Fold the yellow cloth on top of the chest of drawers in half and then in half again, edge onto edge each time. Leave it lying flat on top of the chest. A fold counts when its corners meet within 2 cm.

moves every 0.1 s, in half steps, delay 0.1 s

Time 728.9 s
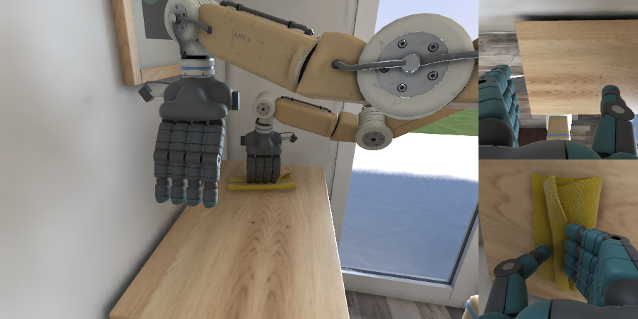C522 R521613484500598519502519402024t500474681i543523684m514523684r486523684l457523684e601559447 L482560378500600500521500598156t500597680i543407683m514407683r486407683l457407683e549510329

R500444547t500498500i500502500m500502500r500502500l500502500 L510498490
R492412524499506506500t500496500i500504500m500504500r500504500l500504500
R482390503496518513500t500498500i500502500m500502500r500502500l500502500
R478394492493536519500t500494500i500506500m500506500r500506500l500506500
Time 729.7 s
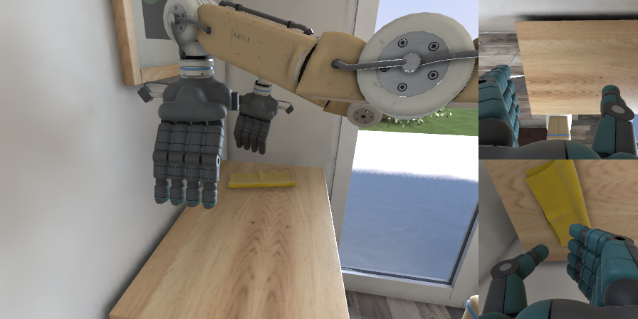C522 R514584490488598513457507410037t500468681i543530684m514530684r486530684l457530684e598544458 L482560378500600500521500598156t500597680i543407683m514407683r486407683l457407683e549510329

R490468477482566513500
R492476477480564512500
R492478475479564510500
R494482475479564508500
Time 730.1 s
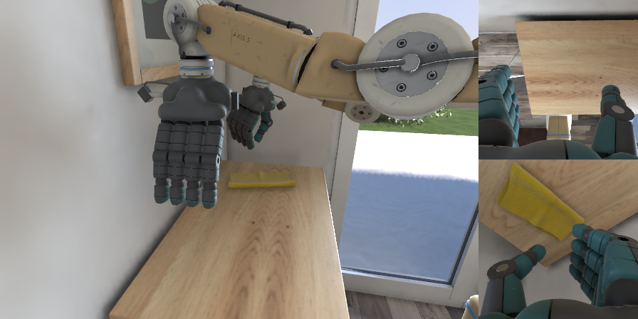C522 R510579486484598506419490442046t500463681i543535684m514535684r486535684l457535684e597542459 L482560378500600500521500598156t500597680i543407683m514407683r486407683l457407683e549510329

R494484475479562506500
R496488478481550505500
R499490484487534504500
R503494491492518501500
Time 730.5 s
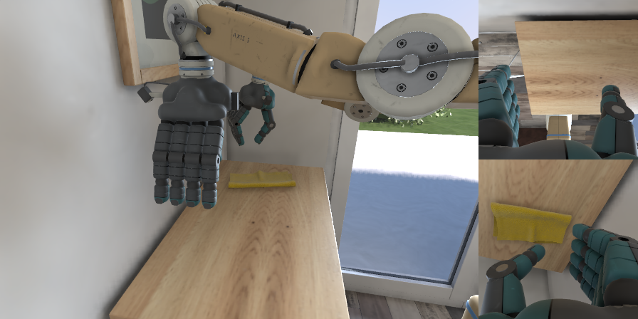C522 R509576482481598500404481481047t500462681i543535684m514535684r486535684l457535684e596541459 L482560378500600500521500598156t500597680i543407683m514407683r486407683l457407683e549510329

R503496495498506500500
R503496495
hold
R504498497t500501500i500499500m500499500r500499500l500499500
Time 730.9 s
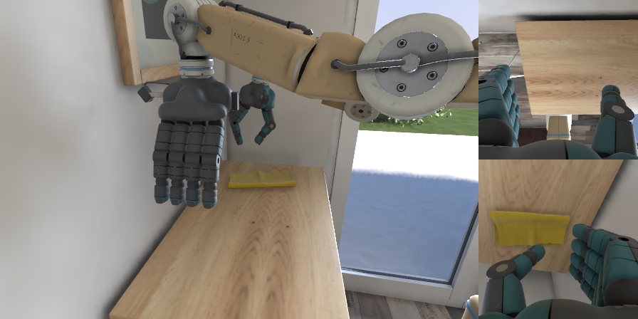C522 R508576481480598499403481487047t500462681i543535684m514535684r486535684l457535684e596541459 L482560378500600500521500598156t500597680i543407683m514407683r486407683l457407683e549510329

R512512508501502496500t500505498i500498499m500498499r500498499l500498499
R524530520502504489500t500503500i500497500m500497500r500497500l500497500
R542554533501506484500t500505498i500498499m500498499r500498499l500498499
R558574545500510478500t500508498i500496499m500496499r500496499l500496499
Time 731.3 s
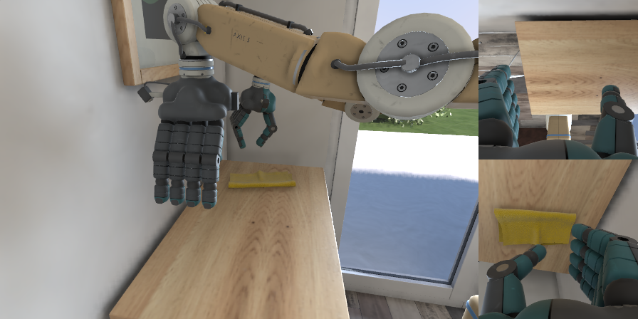C522 R511580484484599500402484488043t500464680i543533683m514533683r486533683l457533683e596541459 L482560378500600500521500598156t500597680i543407683m514407683r486407683l457407683e549510329

R569584545501510473500t500500501i500499500m500499500r500499500l500499500
R569582537500508476500t500498501
R552582519499506484500i500501501m500501501r500501501l500501501
R530578507501504492500
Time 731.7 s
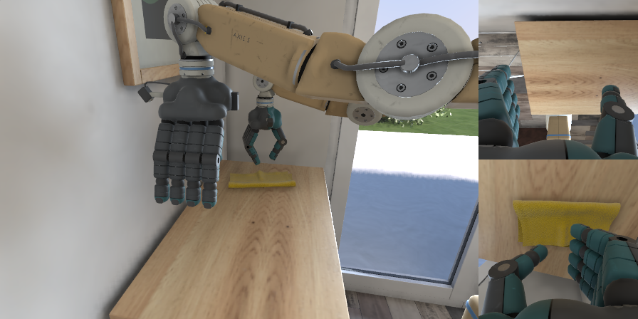C522 R526600494504600500400504495040t500466680i543532683m514532683r486532683l457532683e598543459 L482560378500600500521500598156t500597680i543407683m514407683r486407683l457407683e549510329

R516564499
R511544496
R509524494
R508510497
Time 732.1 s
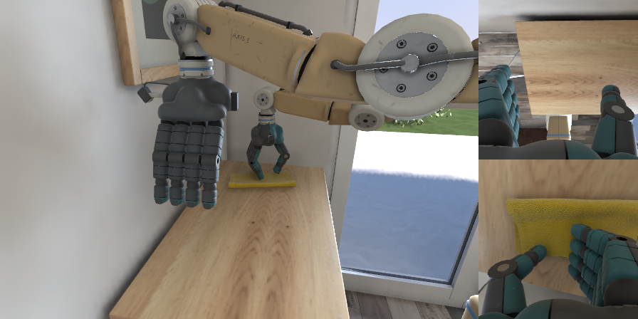C522 R528613495507600500400507496041t500465680i543532684m514532684r486532684l457532684e599547457 L482560378500600500521500598156t500597680i543407683m514407683r486407683l457407683e549510329

R506502497
hold
hold
R508486497
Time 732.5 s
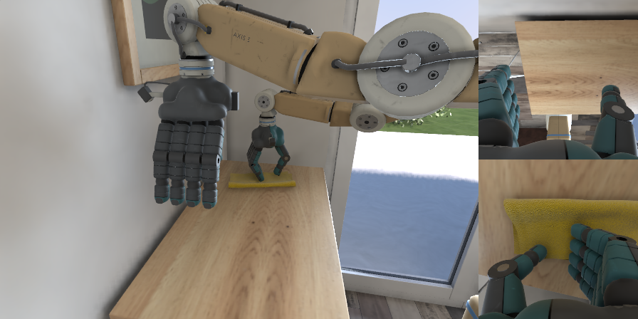C522 R529615495506600500400506496041t500465680i543532684m514532684r486532684l457532684e600548457 L482560378500600500521500598156t500597680i543407683m514407683r486407683l457407683e549510329

R505476495500500502500
R486468480500500512500
R469470463500500522500
R466496455
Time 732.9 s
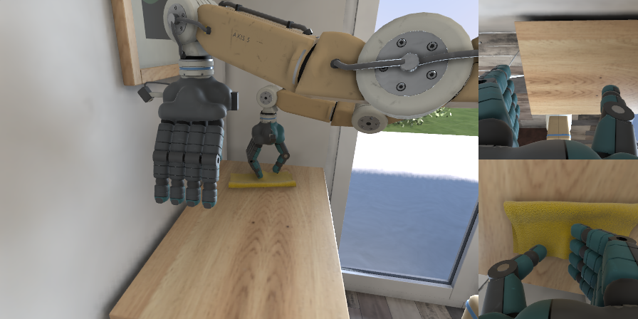C522 R526611492500600500400500496041t500465680i543532684m514532684r486532684l457532684e602550458 L482560378500600500521500598156t500597680i543407683m514407683r486407683l457407683e549510329

R473524460
R481530475
R494522491 L511498492
R502506498500500502500
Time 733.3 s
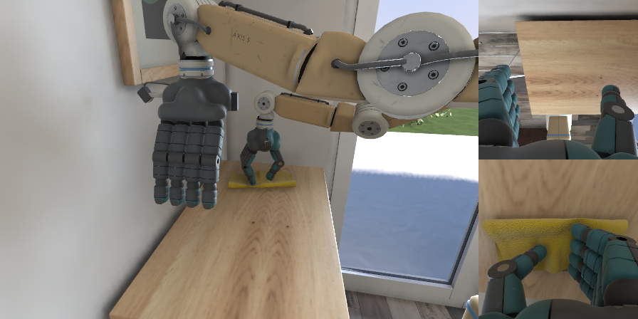C522 R521615486496600500400496496041t500465680i543532684m514532684r486532684l457532684e601553454 L482560378500600500521500598156t500597680i543407683m514407683r486407683l457407683e549510329

hold
R506504497
hold
Rt500502501i500497500m500497500r500497500l500497500
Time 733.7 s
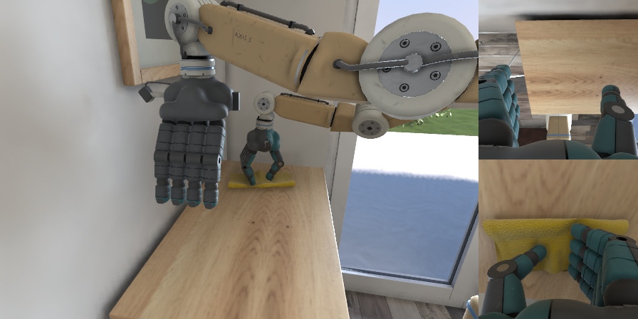C522 R521616486496600500400496496041t500465680i543532684m514532684r486532684l457532684e600552454 L482560378500600500521500598156t500597680i543407683m514407683r486407683l457407683e549510329

Rt500503499i500498499m500498499r500498499l500498499
Rt500511498i500495499m500495499r500495499l500495499
R504504497t500517495i500493498m500493498r500493498l500493498
Rt500518494i500492498m500492498r500492498l500492498
Rt500517494i500492498m500492498r500492498l500492498
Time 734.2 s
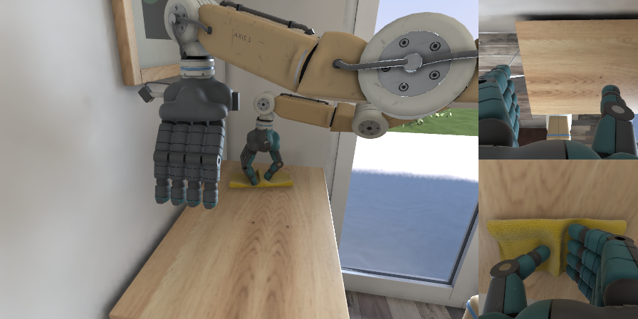C522 R520616487496600500400496496026t500474678i543526682m514526682r486526682l457526682e600552454 L482560378500600500521500598156t500597680i543407683m514407683r486407683l457407683e549510329

Rt500511497i500494499m500494499r500494499l500494499
Rt500504500i500496500m500496500r500496500l500496500
Rt500498503i500499501m500499501r500499501l500499501
Rt500495503
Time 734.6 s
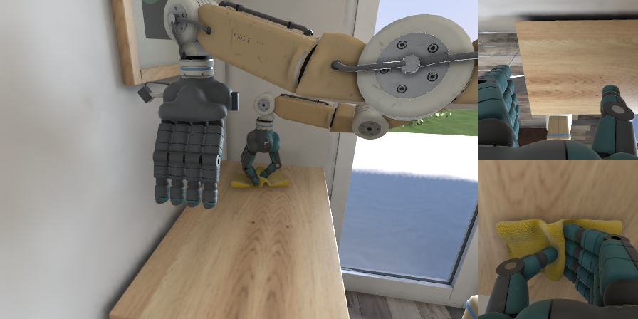C522 R520616486495600500400495496009t500485675i543520681m514520681r486520681l457520681e601553454 L482560378500600500521500598156t500597680i543407683m514407683r486407683l457407683e549510329

Rt500495503i500500501m500500501r500500501l500500501
Rt500495503
Rt500497502
Rt500503500i500497500m500497500r500497500l500497500
Rt500510497i500494499m500494499r500494499l500494499
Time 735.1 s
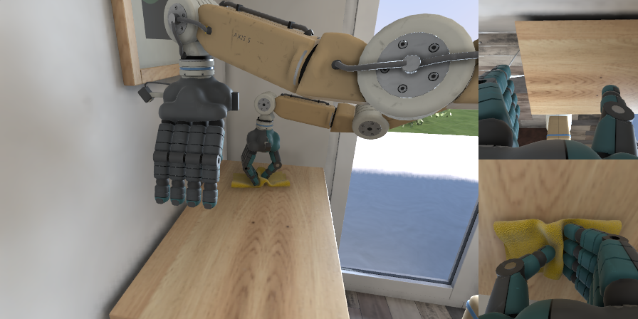C522 R520616486495600500400495496013t500481678i543520682m514520682r486520682l457520682e601553454 L482560378500600500521500598156t500597680i543407683m514407683r486407683l457407683e549510329

Rt500514494i500492498m500492498r500492498l500492498
Rt500514494i500493498m500493498r500493498l500493498
Ri500494498m500494498r500494498l500494498
Rt500510496i500494499m500494499r500494499l500494499
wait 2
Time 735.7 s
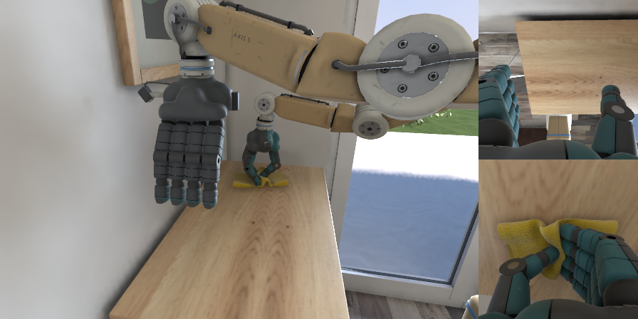C522 R520616486495600500400495496000t500488676i543514682m514514682r486514682l457514682e601553454 L482560378500600500521500598156t500597680i543407683m514407683r486407683l457407683e549510329

Rt500511495i500494498m500494498r500494498l500494498
hold
Rt500512495
hold
R508498497
R507492495500498498500
R505482495499496496500
R505462493500490490500
R505442493502482486500m500494498r500494498
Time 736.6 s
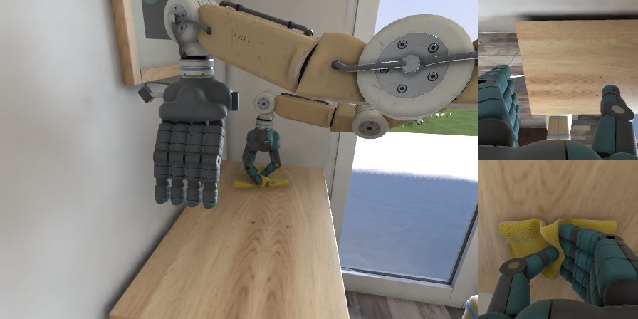C522 R520615486496600500400496494000t500488676i543513682m514513682r486513682l457513682e600552454 L482560378500600500521500598156t500597680i543407683m514407683r486407683l457407683e549510329

R500428498504474485500i500494498l500494498
R497424507507468483500
R496432511511460480500
R497444509514454477500t500512495
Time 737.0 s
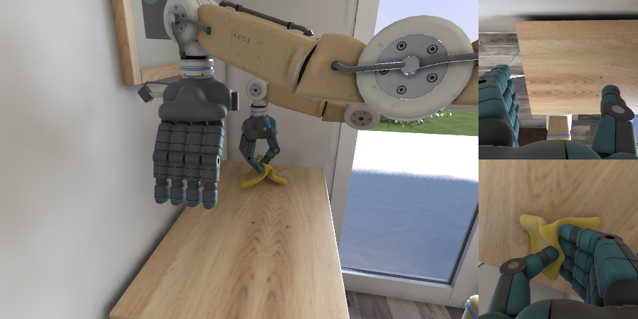C522 R520602487507600503403508476000t500488676i543513682m514513682r486513682l457513682e592544453 L482560378500600500521500598156t500597680i543407683m514407683r486407683l457407683e549510329

R503456506514454475500
R507464505514454473500
R509474507516454475500m500494498r500494498
R512480510516454477500t500512495
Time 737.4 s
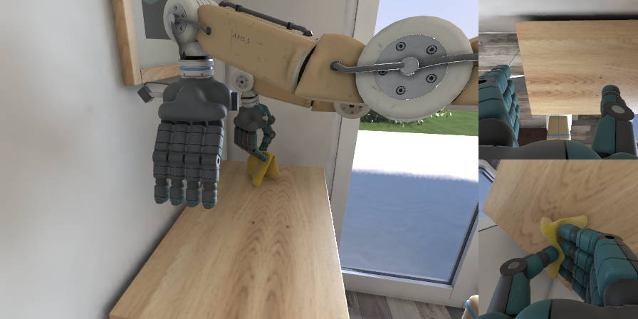C522 R519593490522596516420527447000t500488676i543513682m514513682r486513682l457512682e583534447 L482560378500600500521500598156t500597680i543407683m514407683r486407683l457407683e549510329

R511484514519452479500i500494498
R503482520522452484500l500494498
R501482518522452488500
R501480516525452490500t500513495
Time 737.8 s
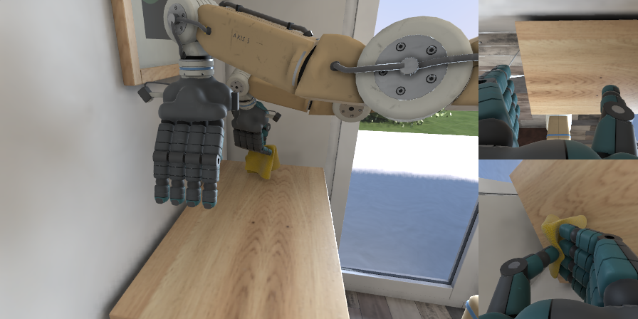C522 R519589494527589537448546428000t500488676i543512682m514512682r486512682l457512682e581538443 L482560378500600500521500598156t500597680i543407683m514407683r486407683l457407683e549510329

R503484508527454491500
R506488499529456491500m500494498r500494498
R510500486531456491500t500513494i500493498
R509514472531456493500m500493498r500493498l500493498
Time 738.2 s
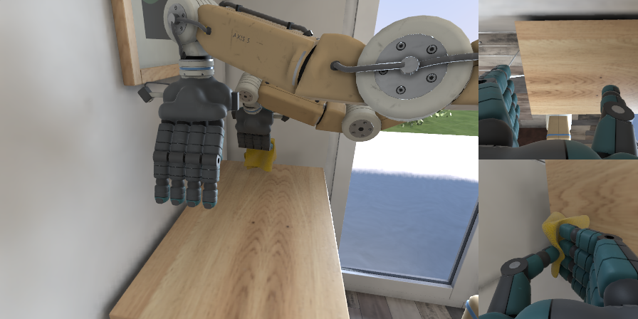C522 R519586497515578560479562425000t500489677i543512682m514512682r486512682l457512682e589552440 L482560378500600500521500598156t500597680i543407683m514407683r486407683l457407683e549510329

R512530453526462496500
R510538439520472499500
R508540430514486500500t500514494
R505538426
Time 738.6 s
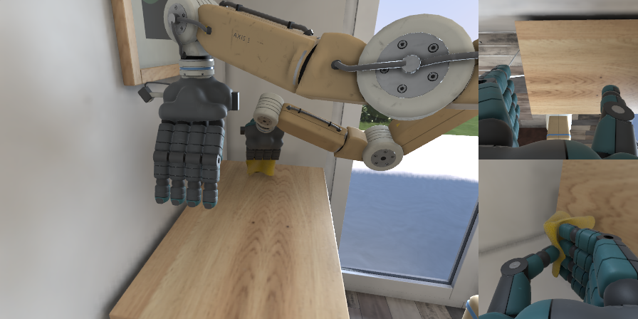C522 R521592489499566575502575434000t500489677i543512682m514512682r486512682l457512682e601570430 L482560378500600500521500598156t500597680i543407683m514407683r486407683l457407683e549510329

R501534427498500500500
R500534429490500502500m500493497r500493497
R503536433482500501500i500493497l500493497
R507540436475500498500
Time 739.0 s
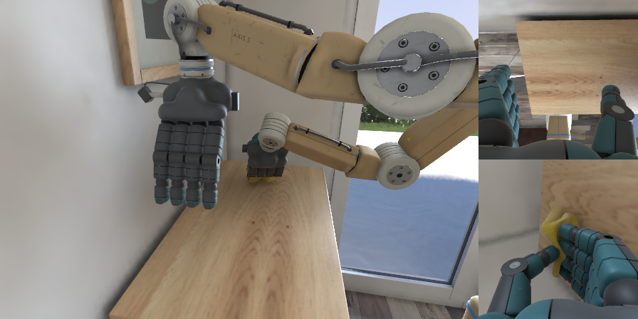C522 R521599476497565576503576435000t500489677i543512682m514512682r486512682l457512682e603576417 L482560378500600500521500598156t500597680i543407683m514407683r486407683l457407683e549510329

R507542444475500498500
R504540453477500498500
R504530465484500499500
R502516477490500500500
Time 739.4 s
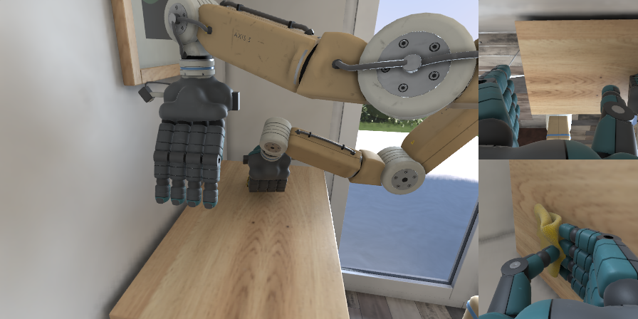C522 R522610462498578563503563422000t500489677i543512682m514512683r486512683l457512682e604577414 L482560378500600500521500598156t500597680i543407683m514407683r486407683l457407683e549510329

R502504489
hold
hold
hold
hold
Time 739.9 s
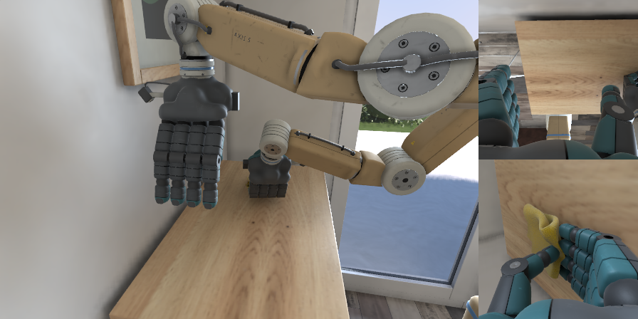C522 R522613459498580559503559420000t500489677i543512682m514512683r486512683l457512682e604577413 L482560378500600500521500598156t500597680i543407683m514407683r486407683l457407683e549510329

hold
R502496500
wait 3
R503496495t500512495i500494498m500494498r500494498l500494498
Rt500504499i500498499m500498499r500498499l500499499
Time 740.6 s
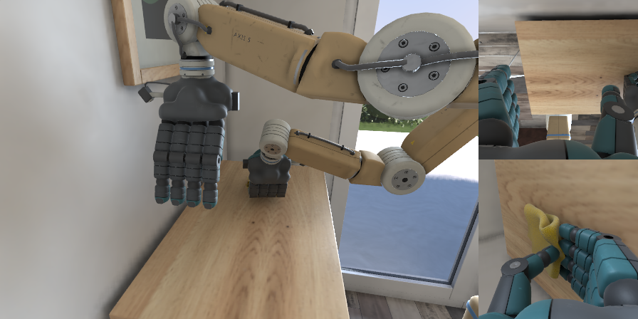C522 R522613459498580559503559420000t500489677i543512683m514512683r486512683l457512682e604577414 L482560378500600500521500598156t500597680i543407683m514407683r486407683l457407683e549510329

R503494493t500490502i500507500m500507500r500507500l500507500
R503490491t500491503i500505501m500505501r500505501l500505501
R502484489t500484503i500509501m500510501r500510501l500509501
R502474487t500491503i500503501m500504501r500504501l500503501
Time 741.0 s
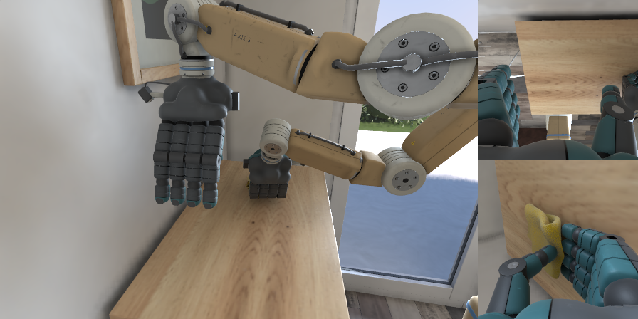C522 R522612458498581559503559420008t500483679i543517683m514517683r486517683l457517683e604577413 L482560378500600500521500598156t500597680i543407683m514407683r486407683l457407683e549510329

R495452485498500502500t500490501i500507500m500508500r500508500l500507500
R483432485497502509500t500490500i500508500m500509500r500509500l500508500
R461426497492516524500t500492500m500508500r500508500
R445432512484532539500
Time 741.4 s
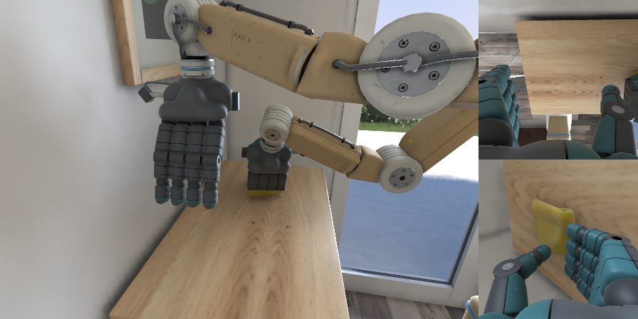C522 R519601456494581558499558418029t500472680i543526684m514526684r486526684l457526684e601576413 L482560378500600500521500598156t500597680i543407683m514407683r486407683l457407683e549510329

R450448525477544543500
R465464530472550539500
R480476534469554534500
R487482533469556532500
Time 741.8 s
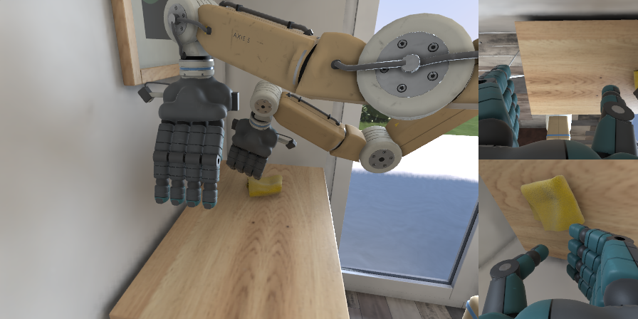C522 R508592462487587547455537419035t500468681i543529684m514529684r486529684l457529684e594567424 L482560378500600500521500598156t500597680i543407683m514407683r486407683l457407683e549510329

R496484533468558528500
R502484532467558522500
R506484533467560518500
R510484533466562516500
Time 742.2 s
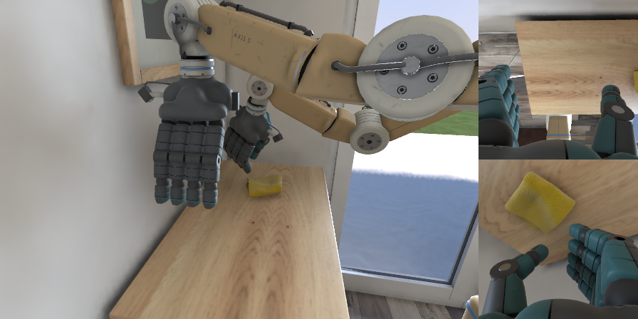C522 R507590468487594533423512438035t500468681i543529684m514529684r486529684l457529684e592558437 L482560378500600500521500598156t500597680i543407683m514407683r486407683l457407683e549510329

R514484532468560514500
R515482530469558509500
R516484522477546506500
R512486512485530505500
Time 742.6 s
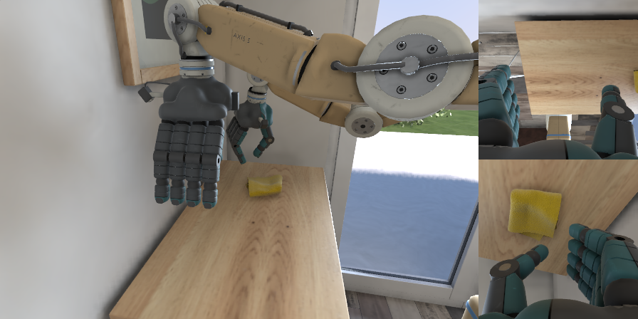C522 R509588476490599514402492483035t500468681i543529684m514529684r486529684l457529684e593550449 L482560378500600500521500598156t500597680i543407683m514407683r486407683l457407683e549510329

R507490503492514503500
R504494497498504500500
hold
hold
